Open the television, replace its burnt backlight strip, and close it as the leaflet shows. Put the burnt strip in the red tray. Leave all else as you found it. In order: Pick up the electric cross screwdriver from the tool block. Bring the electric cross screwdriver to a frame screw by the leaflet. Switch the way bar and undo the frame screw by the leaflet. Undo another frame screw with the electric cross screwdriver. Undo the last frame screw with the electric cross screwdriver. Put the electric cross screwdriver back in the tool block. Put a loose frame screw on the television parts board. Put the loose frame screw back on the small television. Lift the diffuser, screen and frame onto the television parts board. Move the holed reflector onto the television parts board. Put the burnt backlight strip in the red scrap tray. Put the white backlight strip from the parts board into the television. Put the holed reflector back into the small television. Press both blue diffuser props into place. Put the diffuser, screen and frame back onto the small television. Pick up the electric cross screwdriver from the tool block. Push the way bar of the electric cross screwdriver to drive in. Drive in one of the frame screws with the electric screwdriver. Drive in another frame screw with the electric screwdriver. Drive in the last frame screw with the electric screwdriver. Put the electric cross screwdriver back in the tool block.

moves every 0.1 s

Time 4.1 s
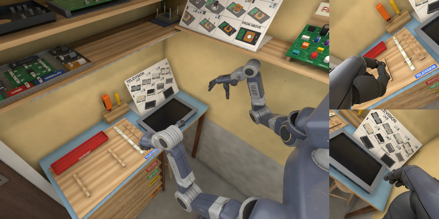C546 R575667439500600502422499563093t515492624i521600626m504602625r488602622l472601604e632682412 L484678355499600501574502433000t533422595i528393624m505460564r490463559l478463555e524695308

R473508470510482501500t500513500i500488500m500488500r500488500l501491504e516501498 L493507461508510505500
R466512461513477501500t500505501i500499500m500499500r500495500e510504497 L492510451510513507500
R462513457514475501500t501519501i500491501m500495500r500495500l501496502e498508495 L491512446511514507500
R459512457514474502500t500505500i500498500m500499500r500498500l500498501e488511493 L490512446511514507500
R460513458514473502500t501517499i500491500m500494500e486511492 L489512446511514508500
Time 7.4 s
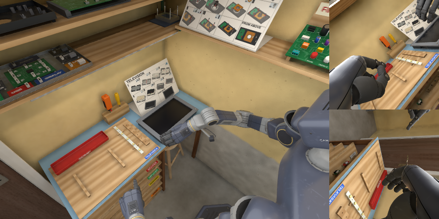C546 R504689379448573545434500425068t514505624i521589625m504588625r488589622l472591609e605686408 L467689308485590541531544416000t533422595i528394624m505460564r490463559l478462555e527711281

B539518496
B545521496
B550524495
B553526495
B555527495
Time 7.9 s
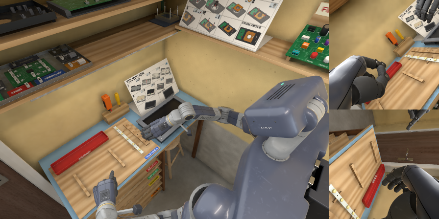C546 R478689389449573546433500426068t514505624i521589625m504588625r488589622l472591609e580686416 L440690318486590541530544415000t533422595i528394624m505460564r490463559l478462555e499711290

B557527494
B557527494
B555526495
B552525495
B549523495
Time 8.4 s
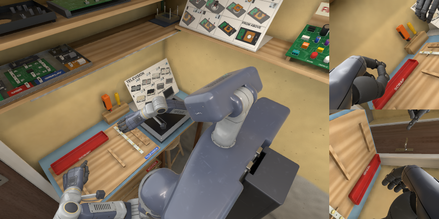C546 R447689401450573547432500427068t514505624i521589625m504588625r488589622l472591609e550686426 L408690330487590541528544414000t533422595i528394624m505460564r490463559l478462555e467711301

B544521496
B537518496
B530514497
B523511498
B514507499
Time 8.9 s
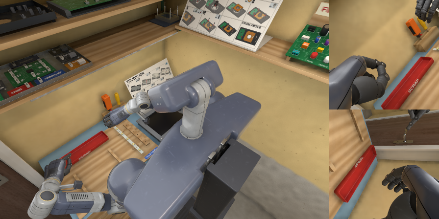C546 R428689408451573547431500428068t514505624i521589625m504588625r488589622l472591609e531686432 L388690339487590542527544414000t533422595i528394624m505460564r490463559l478462555e447711309

B506503499
hold
hold
hold
hold
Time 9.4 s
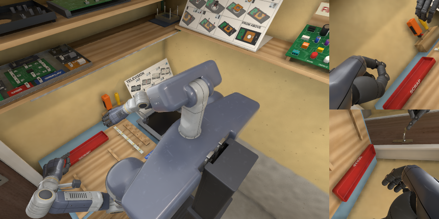C546 R427689409451573547431500428068t514505624i521589625m504588625r488589622l472591609e530686433 L387689339487590542527544414000t533422595i528394624m505460564r490463559l478462555e445711310

hold
hold
hold
hold
R499501508
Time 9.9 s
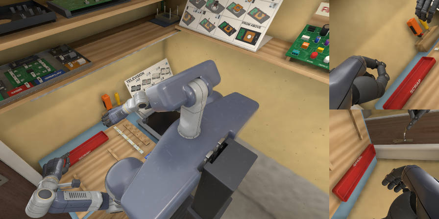C546 R427689409451573547431500428068t514505624i521589625m504588625r488589622l472591609e530686433 L386690339487590542527544414000t533422595i528394624m505460564r490463559l478462555e445711310

R495504519
R490508531
R487512539
R485513546500501500500
R485513549
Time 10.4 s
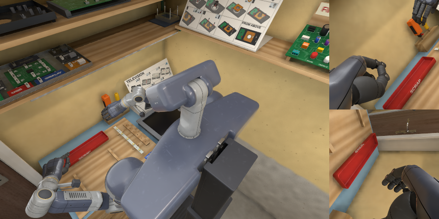C546 R420694427451573548430500428068t514505624i521589625m504588625r488589622l472591609e531685434 L386690339487590542527544414000t533422595i528394624m505460564r490463559l478462555e445711310

R485513549
R486512548
R487511541
R489509532e491491503
R493506522
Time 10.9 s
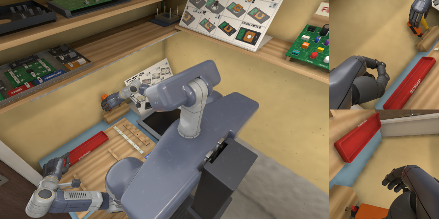C546 R412701451452573547430500429068t514505624i521589625m504588625r488589622l472591609e527681436 L386690339487590542527544414000t533422595i528394624m505460564r490463559l478462555e445711310

R497503514
R499501506
hold
hold
R496507505500501500500t501501500i500499500r500498500l500499500
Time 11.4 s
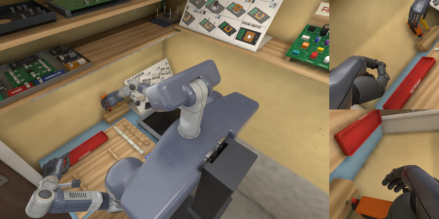C546 R411702455451573548430500429068t514505624i521589625m504588625r488589622l472591609e526680436 L386690339487590542527544414000t533422595i528394624m505460564r490463559l478462555e445711310

R490515511t501506500i500496500m500498500r500496500l500497501
R485520515500501500500t500503500m500497500r500497500
R484521516501501501500t500508500i500495500r500497500l500497500
R488519512t500501500i500499500m500498500l500498500
R492513508t500499500
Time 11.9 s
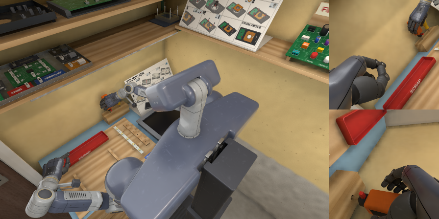C546 R404712462452573549429500430058t515512624i521584625m504586625r488585622l473586609e518680433 L386690340487590542527544414000t533422595i528394624m505460564r490463559l478462555e445711310

R497506504500501500500m500499500
Rt500498500
hold
Rt500504500i500496500m500496500r500496500
Rt500505500i500495500m500495500r500495500
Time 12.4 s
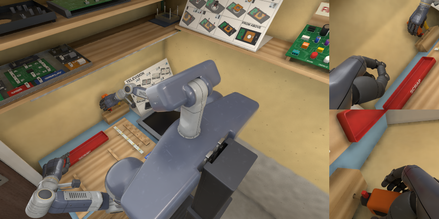C546 R403714463452573549428500430060t515509624i521584625m504584625r488584622l472587609e516679433 L386690339487590542527544414000t533422595i528394624m505460564r490463559l478462555e445711310

Ri500495500m500495500r500495500
Rt500504500i500495500m500495500r500495500
Rt500504500i500495500m500495500r500495500
Rt500504500i500495500m500495500r500495500
Rt500504500i500495500m500495500r500495500
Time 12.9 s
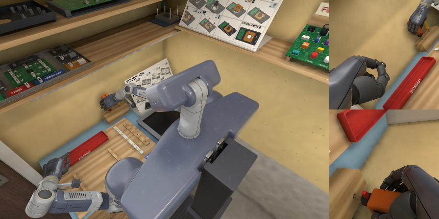C546 R403714463453573549428500430044t515516624i521576625m504576625r488576622l472587609e516679433 L386690339487590542527544414000t533422595i528394624m505460564r490463559l478462555e445711310

Rt500504500i500495500m500495500r500495500
Rt500504500i500495500m500495500r500495500
Rt500505499i500497499m500498499r500499500
R501499500t501521495i500491498m500495498r500497499l500499500
Rt503535489i499484496m500492497r500495499
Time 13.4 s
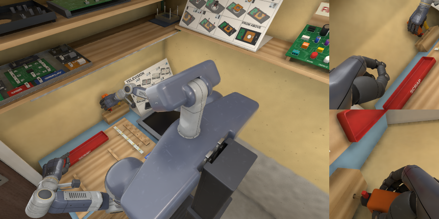C546 R403714463453573549428500430037t515520624i521572625m504573625r488573622l472586609e516679433 L386690339487590542527544414000t533422595i528394624m505460564r490463559l478462555e445711310

Rt504538487i499481495m500490497l500498500
Rt503538486i499479494m500488496r500494499
Ri500478493m501487496l500498500
Rr501493498
Rl500498500
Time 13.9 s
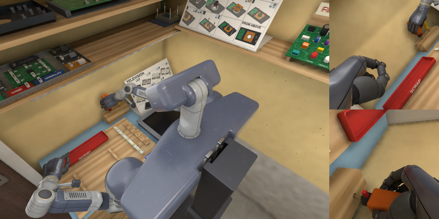C546 R403714464453573549428500430036t516521624i521572625m504572625r487572622l472583609e516679433 L386690339487590542527544414000t533422595i528394624m505460564r490463559l478462555e445711310

hold
hold
Ri499479494r500494499l500499500
hold
R501499498
hold
Rt502537486l500499500
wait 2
R501488499 L508502508502503500500
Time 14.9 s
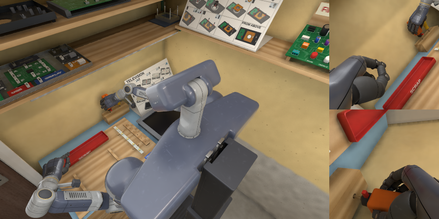C546 R403714463453573549428501430036t516521624i521572625m504572625r487572622l472581609e516679433 L387690340487590542526544414000t533422595i528394624m505460564r490463559l478462555e445711310

R502475499l500498500 L517506519504507499500
R502461498e501484510 L526510530506511499500
R504454496e502481511 L531512537508514499500
R509456495500502501500e506486510 L534513541508515498500
R515466492500506501500i500478494r501493498l500498500e513493509 L534514542509516498500
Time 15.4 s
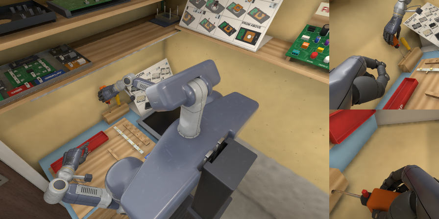C546 R405694462454573550427500432036t516521624i520572625m505572625r487572622l472579609e518672437 L402696359501584554507554416000t533422595i528394624m505460564r490463559l478462555e458715309

R528484488500510500500 L534514543509516498500
R540496483500514500500 L533515543509516498500
R548502479500518500500t500537486l500498500 L534515542509516498500
R551502477500520500500 L535514541509515498500
R552503476499520500500 L535515541509515498500
